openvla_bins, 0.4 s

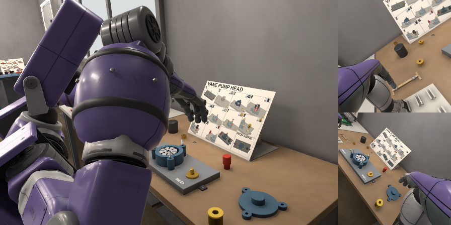R 10 43 511, 7 95 29, 59 -27 76, 96, tips 16 -32 111, 21 125 112, 4 125 113, -13 126 109. L -223 48 1287, 7 95 30, -79 23 -56, 17, tips 15 -24 125, 15 -70 126, 7 -43 74, -10 -41 66. Base. Camera 517, -7 -95 -30

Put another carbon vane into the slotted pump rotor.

128 128 128 128 128 128 255 128 128 128 128 128 128 128 128 128 128 128 128 123 149 141 128 136 130 47 128 128 128 128 128 128 128 128 128 128 128 128 128 128 128
